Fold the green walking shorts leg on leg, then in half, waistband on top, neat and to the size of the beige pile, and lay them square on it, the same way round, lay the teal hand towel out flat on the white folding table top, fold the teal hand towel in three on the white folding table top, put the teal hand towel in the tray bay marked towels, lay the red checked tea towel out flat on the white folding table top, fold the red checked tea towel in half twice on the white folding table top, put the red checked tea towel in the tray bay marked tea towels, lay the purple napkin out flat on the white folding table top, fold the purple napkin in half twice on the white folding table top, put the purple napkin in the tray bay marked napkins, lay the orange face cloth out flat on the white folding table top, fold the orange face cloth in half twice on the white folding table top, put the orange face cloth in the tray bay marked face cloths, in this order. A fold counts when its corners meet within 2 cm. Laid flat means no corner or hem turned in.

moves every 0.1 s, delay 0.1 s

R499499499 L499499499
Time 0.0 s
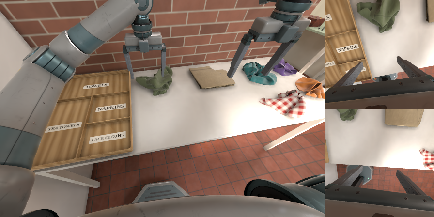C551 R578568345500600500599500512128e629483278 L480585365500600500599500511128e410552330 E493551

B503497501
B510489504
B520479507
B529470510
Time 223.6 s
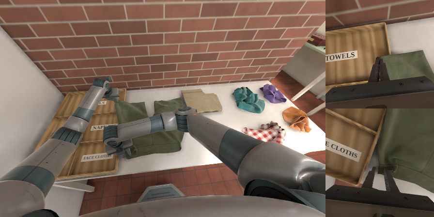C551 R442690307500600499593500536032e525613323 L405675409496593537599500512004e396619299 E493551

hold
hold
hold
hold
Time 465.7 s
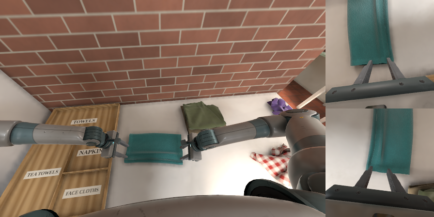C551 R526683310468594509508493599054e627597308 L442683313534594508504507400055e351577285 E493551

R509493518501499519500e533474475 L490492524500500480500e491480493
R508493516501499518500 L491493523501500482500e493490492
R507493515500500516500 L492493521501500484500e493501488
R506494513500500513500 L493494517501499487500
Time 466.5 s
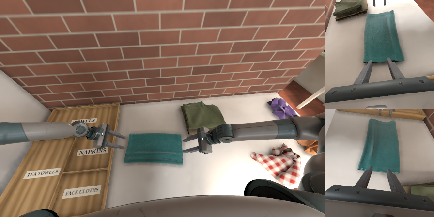C551 R530679319442581509508495600054e643585296 L437680324561579508506506400055e345572278 E493551

hold
hold
R497500496500500496503 L504500494499501504503e504497508
R494501491499500491494 L508501488499501509494e507494514
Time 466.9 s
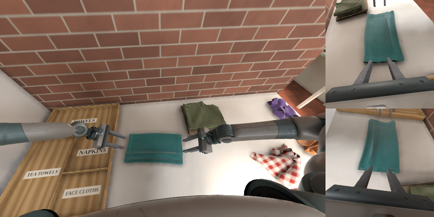C551 R530679319441581509508495600054e643585296 L437680324561579508506506400055e345573277 E493551

R490502486498499486500 L511502481498502514500e509494518
R489503484498499483497 L511503477498501518497e511500518
R488503483497499480500 L510502477498501521500e513505520
R489503482497499479497 L508502479499501523496
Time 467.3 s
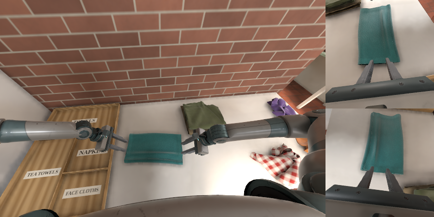C551 R527680315453588507507496600045e638588301 L440681318549587504503504400046e347572281 E493551

R491503483497499478500 L507502481499501524500
R494504485497498477496 L506503484499501524497
R496504488497498477500 L504504486498501523500
R498504490497498478500 L502504488498501523500
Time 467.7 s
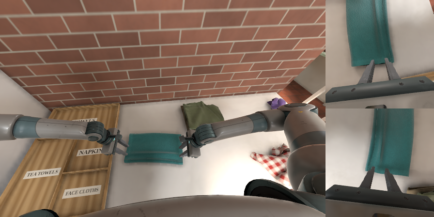C551 R525682309478597503504498600038e621595316 L443682312523597502501502400039e356575292 E493551

R500505493498499480500 L499504491498501521500
R502506494498499482500 L498505494499501519500
R503511497 L499509497499501513500
R502517498499499493503 L500514499500501507503
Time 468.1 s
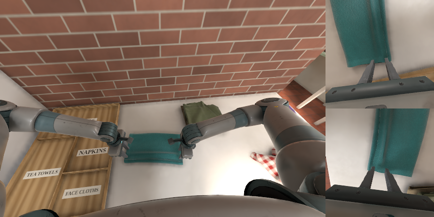C551 R525683308496600500503500600038e610597322 L443683310505600500499500400039e364576300 E493551

R502519499 L500517499500500503500
R501517499500500499495 L500517499500500501495
R501511500 L500512498
hold
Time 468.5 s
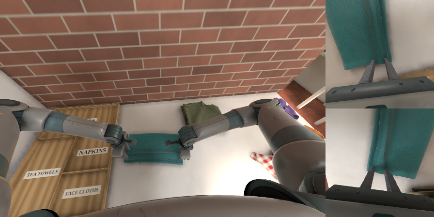C551 R525689308500600500503500600036e606600323 L442689310500600500499500400037e368581303 E493551

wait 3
R500500499
hold
hold
R500500500500500500494 L500500500500500500493
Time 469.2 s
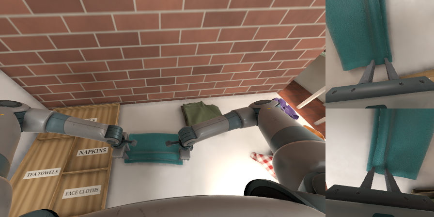C551 R525690308500600500503500600036e606601323 L442690310500600500499500400037e368581303 E493551

R500500501500500500490 L499500501500500500490
R499500502 L499500503500500500494
R499499503500500500492 L500499504500500500490
R500499503 L500499504
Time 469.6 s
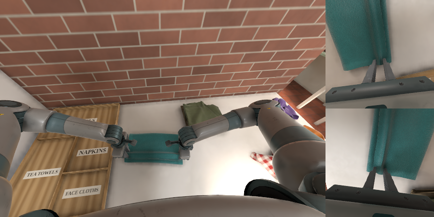C551 R525690308500600500503500600018e606600323 L442690310500600500499500400017e368581303 E493551

R501499504500500500494 L501500503500500500495
R501500504 L500500503
R501500504500500500496 L500500503500500500496
R501500503 L500499504
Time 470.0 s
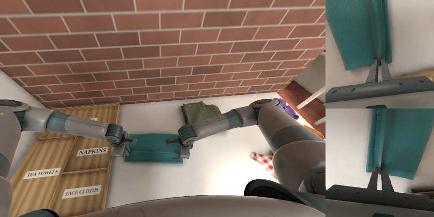C551 R525690310500600499503501600007e606600323 L442690311500600500499500400006e369581304 E493551

R501499503501500500495 L500499504e504496504
R501499503 L501499504
R500499504 L501500503
R500500503500500500500 L501500502
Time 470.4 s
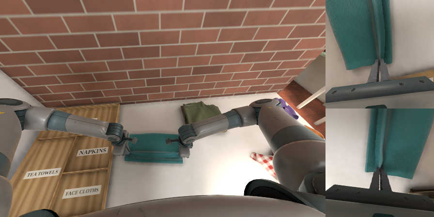C551 R525690311500600500503500600004e606600323 L442690313501600500499500400006e369580305 E493551

hold
hold
hold
R500494500 L500493500
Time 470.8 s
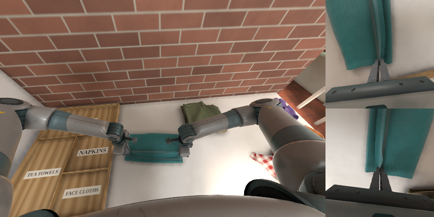C551 R525690312500600500503500600004e606599324 L443690313501600500499500400006e370580305 E493551

R500487501 L500486501
R500478504499500500500 L500476503
R501471509 L501469506
R501464516498499500500e503471513 L502464513499500500500
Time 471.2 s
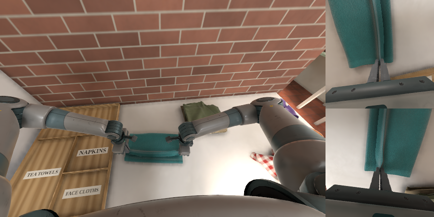C551 R525685313500600499503501600004e607596325 L442685314501600500499500400006e368576305 E493551

R500460524497499500500 L502462521498500501500
R499459534496499500500 L501462530497500501500
R500461541494500500500 L500464538496500500500
R500465548494500500500 L499466546496499500500e510469513
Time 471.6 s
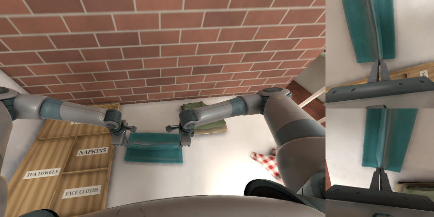C551 R525673322500600496502504600004e608585329 L443673323500600497499497400006e369567308 E493551

R499469551493499500500 L499470550496499500500
R499476554493499500500 L500476553496499500500
R499484555493499500500 L500484554495500500500
R499491557493499500500 L499490555495500500500
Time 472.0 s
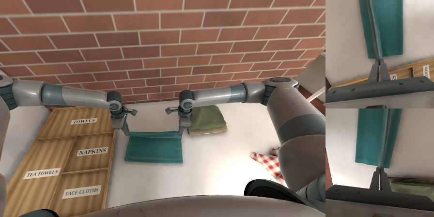C551 R525665339500599488501512599004e606578332 L442665339500600492500492400006e373560312 E493551

R500496558493499500500 L500494557496500500500
R501499559494499500500 L500499556496499500500e531505520
R502502559494500500500 L500504555496499500500e535510521
R501509557494500500500 L501510553496499500500e539516521
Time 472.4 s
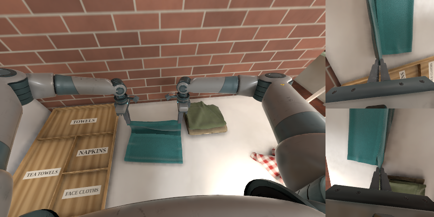C551 R525664355500598481500519598004e602576335 L442664354500599487500487401006e379560316 E493551

R500515556494500500500 L502517552496500500500e544523520
R499522551494499500500 L502523549497500500500e547528519
R499526546495499500500 L501528546498500500500e551532518
R499531539496499500500 L501531538498500500500e549534514
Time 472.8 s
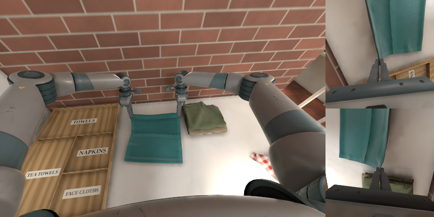C551 R525670372500596473500527596004e590579338 L443670371501598482500482402006e391567322 E493551

R499534532 L501532529
R500536522498500500500 L501532520499500501500
R500534515 L501530514
R501529507 L501526508
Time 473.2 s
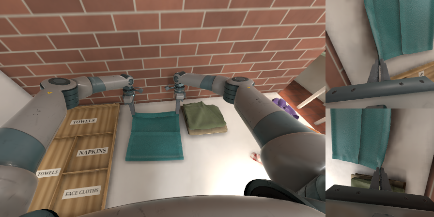C551 R525680383500595469499531595004e576585340 L443680380501598479501479402006e405576325 E493551

R501522503 L500521504
R501514500 L500513501
hold
hold
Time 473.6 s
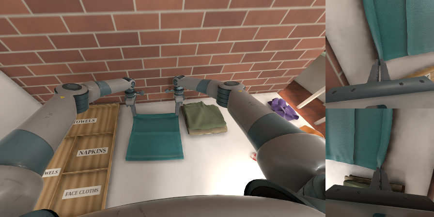C551 R525687384500595469500531595004e570590339 L443687382500598479501479402006e412582326 E493551

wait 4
R500498498
L499498498
hold
hold
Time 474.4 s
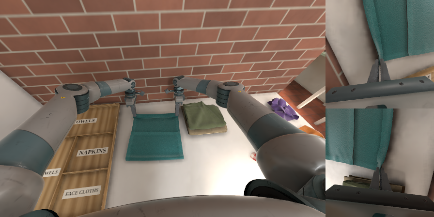C551 R525687384500595469500531595004e570590339 L443687382500598480501480402006e412583326 E493551

hold
R500498502502500500515 L499498501502500500503
R500498505506500500519 L499498504504500500517
R500499509510500500500 L499499508507500500500
R500499511513499500511e515493500 L499500510509500500511
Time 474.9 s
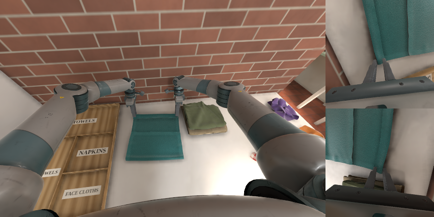C551 R525687385500596471500529596023e571590339 L443687383500598481501481402023e411582325 E493551

R500499512515500500500e517492500 L500500511510500500500
R500499512516500500506 L500500512511500500506
R500500510515500500500 L500500510510500499500
R500500507512500500500 L500501507508500499500
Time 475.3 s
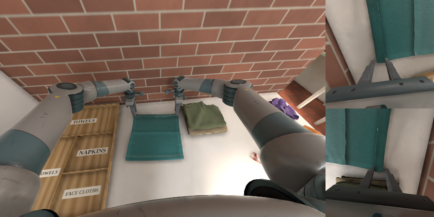C551 R525687390500599488500512599040e579587339 L443687387500600492501492400040e406580325 E493551

L500500504e500498500
R500499502504500501500 Le503499501
hold
hold
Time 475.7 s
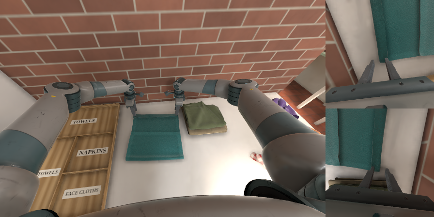C551 R525688391500600496499504600040e581586339 L443688389500600497501497400040e405580325 E493551

hold
hold
R497493491500499500486 L502494490500499500486
R495488482499499500469 L505489481499499500469
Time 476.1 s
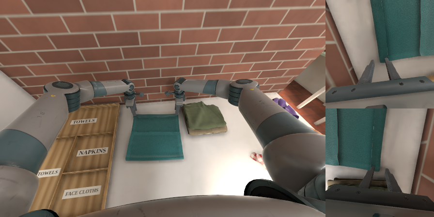C551 R525688391500600497499503600040e582586338 L443688389500600498501498400040e405579325 E493551

R494488470 L506489469498498500500
R495492462498499500492 L506493461497499500490
R496501460 L503503460
R498510465e508505496 L502511466
